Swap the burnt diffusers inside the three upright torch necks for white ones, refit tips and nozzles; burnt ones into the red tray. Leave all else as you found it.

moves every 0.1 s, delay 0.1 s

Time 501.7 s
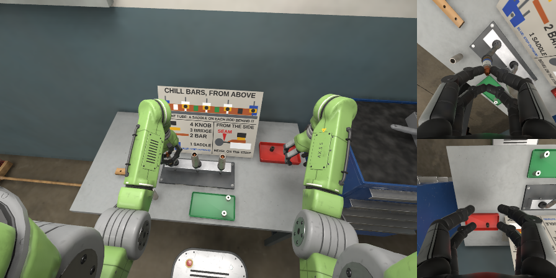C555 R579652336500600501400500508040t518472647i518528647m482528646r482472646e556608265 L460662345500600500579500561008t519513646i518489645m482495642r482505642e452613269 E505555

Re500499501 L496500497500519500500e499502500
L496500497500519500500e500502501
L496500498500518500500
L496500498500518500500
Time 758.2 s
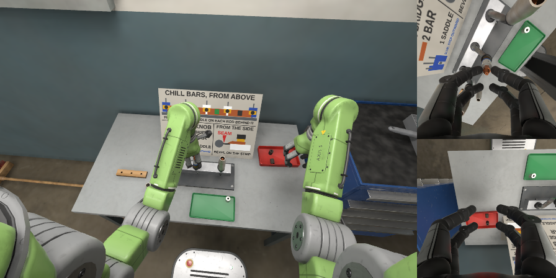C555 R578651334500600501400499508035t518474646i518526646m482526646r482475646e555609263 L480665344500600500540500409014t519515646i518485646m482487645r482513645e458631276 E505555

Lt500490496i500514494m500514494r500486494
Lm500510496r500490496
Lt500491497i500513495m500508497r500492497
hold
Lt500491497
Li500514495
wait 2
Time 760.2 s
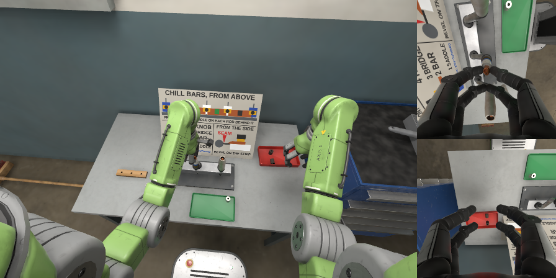C555 R578651334500600501400500508035t518474646i518526646m482526646r482475646e556609263 L480665347500600500475500403009t519513646i518488646m482494643r482506643e459628277 E505555

L501499501500520500500
L501499501500519500500
L501500501500519500500
L502500501500519499500
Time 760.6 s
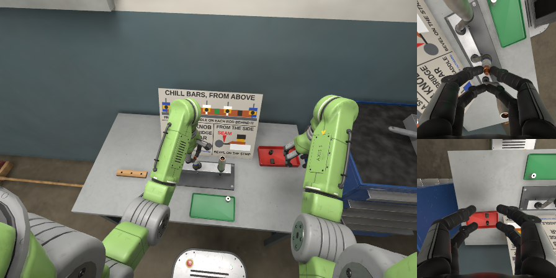C555 R578651334500600501400500508035t518474646i518526646m482526646r482475646e555609263 L481665348500600500447500415009t519513646i518488646m482494643r482506643e459627278 E505555

L502500501500519500500
L502499501501520500500
L502499501501520500500
L502500501500519500500
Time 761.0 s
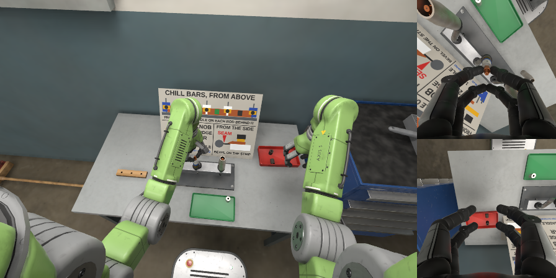C555 R578651334500600501400500508035t518474646i518526646m482526646r482475646e556609263 L482665349500600500424500434009t519513646i518488646m482494643r482506643e459626279 E505555

L503500501500519500500
L502500501500519500500
L502499500500519500500
L502500500500519500500
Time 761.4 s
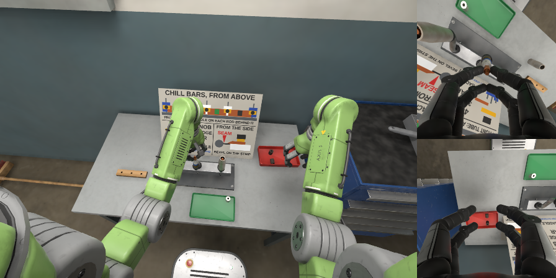C555 R578651334500600501400500508035t518474646i518526646m482526646r482475646e556609263 L483665350500600500409500459009t519513646i518488646m482494643r482506643e460624280 E505555

L502500499500519500500
L502500499500519500500
L502500499500519500500
L503500499500520500500
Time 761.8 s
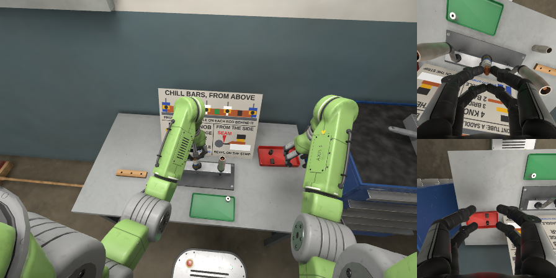C555 R578651334500600501400499508035t518474646i518526646m482526646r482475646e555609263 L484665351500600500401500487009t519513646i518488646m482494643r482506643e460623280 E505555

L503500499500520499500
L502499498501519499500
L502499498501519500500
L502499499500519500500
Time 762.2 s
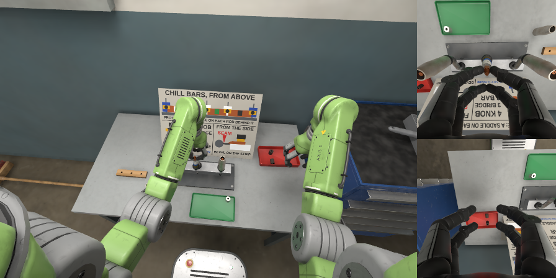C555 R578651334500600501400499508035t518474646i518526646m482526646r482475646e555609263 L486665350500600500401500517009t519513646i518488646m482494643r482506643e460622280 E505555

L502500498500519500500
L502500498500519500500
L502500498500519500500
L502500498500519500500
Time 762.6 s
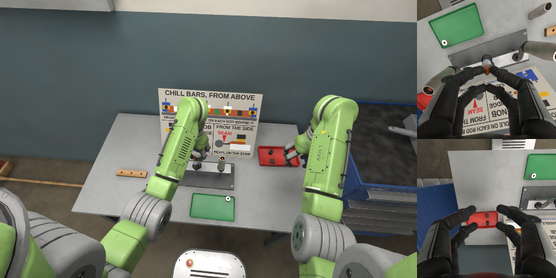C555 R578651334500600501400499508035t518474646i518526646m482526646r482475646e555609263 L487665350500600499411500545009t519513646i518488646m482494643r482506643e461621280 E505555

L502500497500520500500
L502500497500520500500
L502500497500519500500
L501500496501519500500
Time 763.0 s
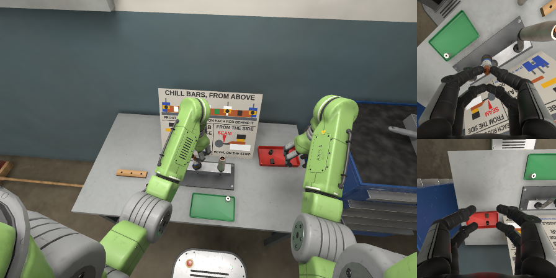C555 R578651334500600501400499508035t518474646i518526646m482526646r482475646e555609263 L488665349500600499428500569009t519513646i518488646m482494643r482506643e461620279 E505555

L501500496501519499500
L501500496500519499500
L501500496500519500500
L501500496500519500500
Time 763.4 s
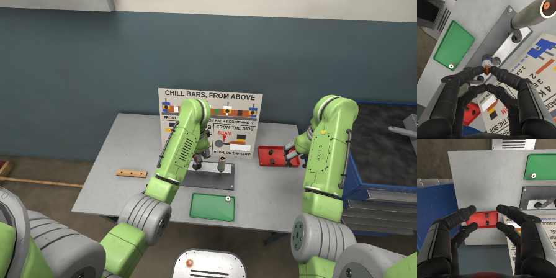C555 R578651334500600501400499508035t518474646i518526646m482526646r482475646e555609263 L489665348500600500451500587009t519513646i518488646m482494643r482506643e461619278 E505555

L501500496500519500500
L501500496500519500500
L500500495500520500500
L500500495500520500500
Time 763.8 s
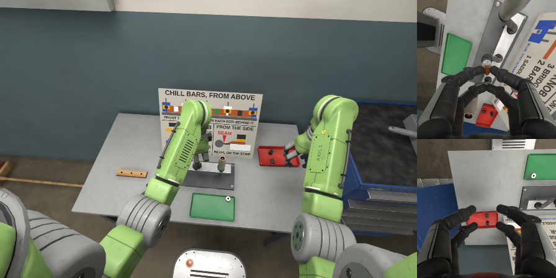C555 R578651334500600501400499508035t518474646i518526646m482526646r482475646e556609263 L490665347500600500479500598009t519513646i518488646m482494643r482506643e461618277 E505555

L500500496500519500500
L499500496500519500500
L499500495500519500500
L499500496500519499500
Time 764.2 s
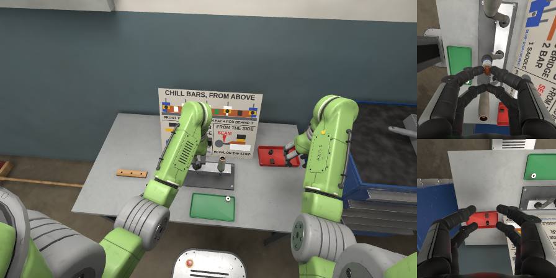C555 R578651334500600501400499508035t518474646i518526646m482526646r482475646e555609263 L489665345499600500509500600009t519513646i518488646m482494643r482506643e460617275 E505555

L499500496500519499500t500489495i500512494
L499500496500519500500
L499500496500519500500
L498500496500519500500
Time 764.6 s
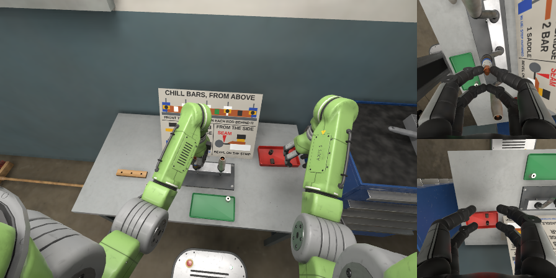C555 R578651334500600501400499508035t518474646i518526646m482526646r482475646e556609263 L489665344500600500537500593009t519513646i518488645m482494643r482506643e460616274 E505555

L498500496500519500500
L498499496500519500500
L498499496500520500500
L497499496500519500500
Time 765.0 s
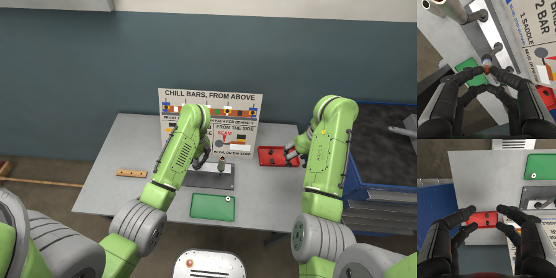C555 R578651334500600501400499508035t518474646i518526646m482526646r482475646e555609263 L488665343500600500563500578009t519513645i518488645m482494643r482506643e459615272 E505555

L497499497500519500500
Re500501501 L497500497500519500500e499492498
L497499497500519500500e499495498
L497499497500519500500e499501499
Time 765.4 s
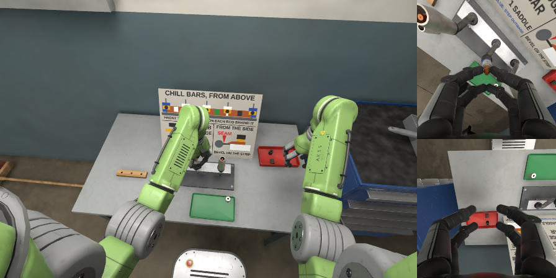C555 R578652334500600501400499508035t518474646i518526646m482526646r482475646e555610263 L487666342500600500583500556009t519512645i518488645m482494643r482506643e459613271 E505555

L497499497500519500500
L497499498500519500500
L497499498500519500500
L496499498500519500500e499503500
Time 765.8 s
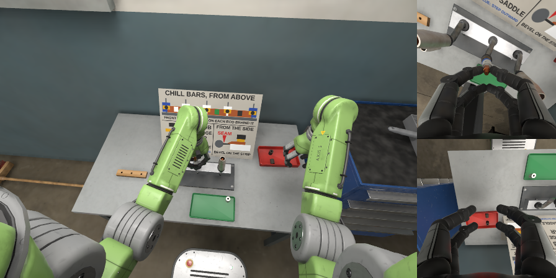C555 R578651334500600501400500508035t518474646i518526646m482526646r482475646e556610263 L486666341500600500595500530009t519512645i518487645m482494643r482506643e458612270 E505555

L496500498500520500500e499505500
L496500499500520500500
L496499499500519500500
L496499499500518500500
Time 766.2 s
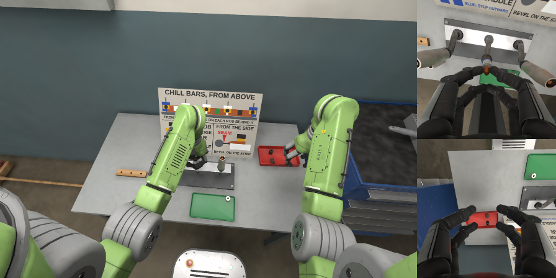C555 R578650334500600501400499508035t518474646i518526646m482526646r482475646e555609263 L485665341500600500600500500009t519512645i518487645m482494643r482506643e458612270 E505555

L497500499500515500500
L498500499500511500500
L498500499501506500500i501514495
L499500499
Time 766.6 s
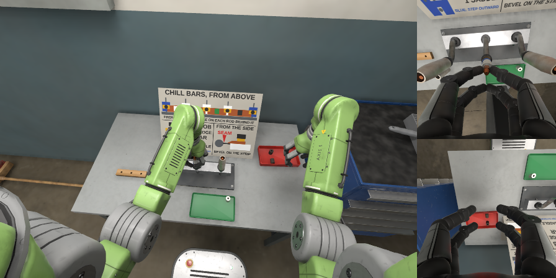C555 R578650334500600501400499508035t518474646i518526646m482526646r482475646e556609263 L484665341500600500598500480009t519512645i518487645m482494643r482506643e457611270 E505555

L499500499500500500500i501513495
Lt499491496i501514494
Li501514494
Li501514494
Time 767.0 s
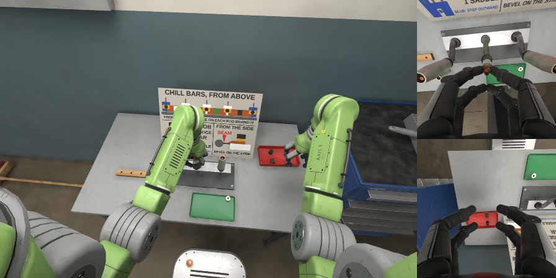C555 R578650334500600501400499508035t518474646i518526646m482526646r482475646e555609264 L484665341500600500598500479009t518512645i518488645m482494643r482506643e457611270 E505555

Li501513494
Lt500490496i501513494
Lt500493497i501510496m500506497r500494497
Lt500498499i500503499m500502499r500498499
Lt500501500i500499500m500499500r500501500
Lt500501500i500499500m500499500r500501500
Lt500502500i500498500m500498500r500502500
L500499499t500502500i500498500m500498500r500502500
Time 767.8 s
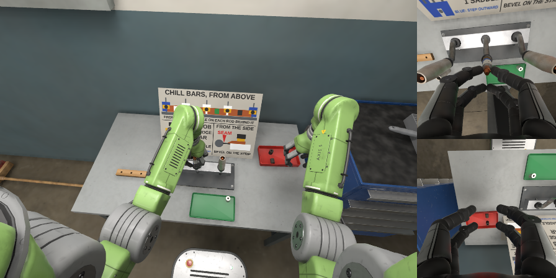C555 R578650334500600501400499508035t518474646i518526646m482526646r482475646e555609264 L484665341500600500598500479013t518515646i518486645m482493643r482508644e457611269 E505555

L500499499t500504500i500496500m500496500r500504500
Lt500503500m500494501r500506501
Li500497501m500492502r500507502
Lt500501501i500498501m500492502r500507502
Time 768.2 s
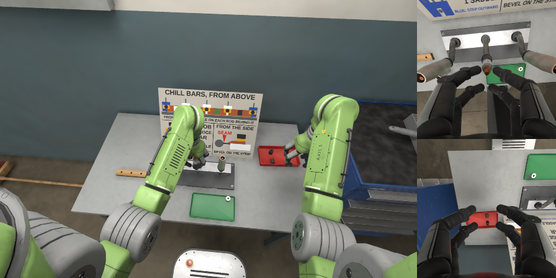C555 R578650334500600501400499508035t518474646i518526646m482526646r482475646e556609264 L484665341500600500598500479020t518518646i518483646m482488644r482513644e457611269 E505555

L500499499500499500500t500501501i500498501m500494502r500505502
L500499499500496500500r500504501
L501500498500492500500t500501500m500498501
L502500498500486500500
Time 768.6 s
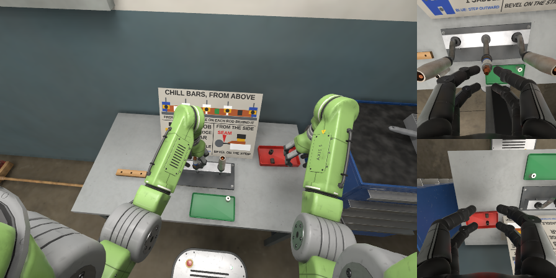C555 R578650334500600501400499508035t518474646i518526646m482526646r482475646e556609263 L484665341500600500599500483023t518519647i518481647m482481646r482519646e457611270 E505555

L502499499500482500500
L502499499500481500500
L503500498500481500500m500499500
L503500499501481500500
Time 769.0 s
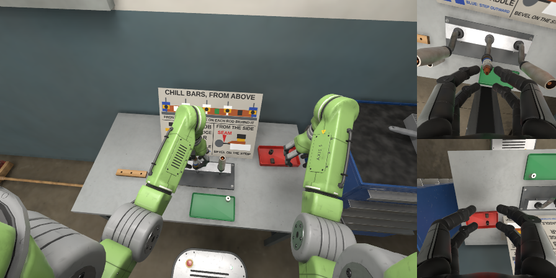C555 R578650334500600501400499508035t518474646i518526646m482526646r482475646e556609263 L485665341500600500599500510024t518520646i518481647m482481646r482520646e458612270 E505555

L502499499500481500500
L502499500500481500500
L502500501500480500500
L502500501500480500500
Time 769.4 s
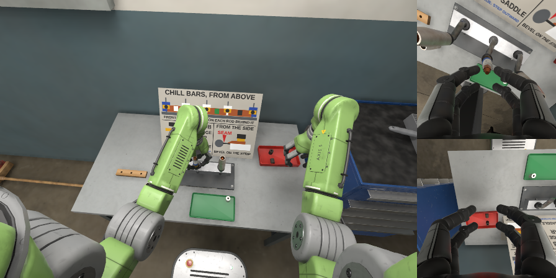C555 R578650334500600501400500508035t518474646i518526646m482526646r482475646e556609264 L486665341499600500592501539024t518520646i518481647m482480646r482520646e458614271 E505555

L502499501500481500500
L502499501500481500500
L502499501501481500500
L502499500501481500500
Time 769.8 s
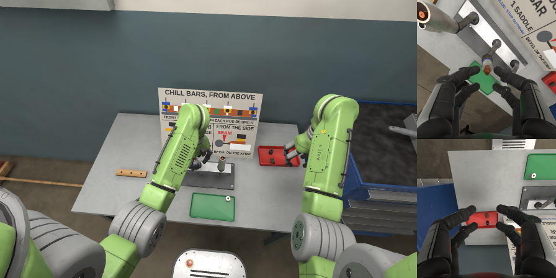C555 R578650334500600501400500508035t518474646i518526646m482526646r482475646e555609263 L488665342499600500577501564024t518520646i518481647m482480646r482520646e459615272 E505555

L502500500500481500500
L502500501500481499500
L501499502500481499500
L501499502500481500500
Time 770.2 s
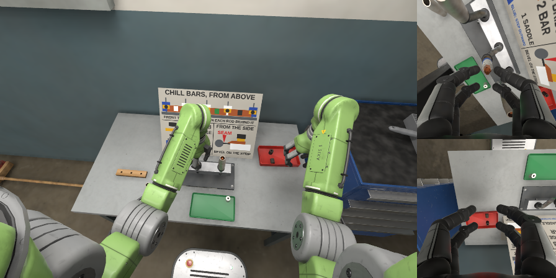C555 R578650334500600501400499508035t518474646i518526646m482526646r482475646e555609263 L489665343500600500555500584024t518520646i518481647m482480646r482520646e459617273 E505555

L501500502500481500500
L500500502500480500500
L500499502500480500500
L500498502500481500500
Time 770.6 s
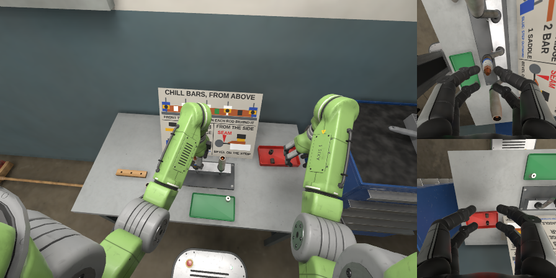C555 R578650334500600501400499508035t518474646i518526646m482526646r482475646e555609263 L489665344500600500527500596024t518520646i518481647m482480646r482520646e460618274 E505555

L500500502500481500500
L500500502500481500500
L500499502500481500500
L500499502500481500500
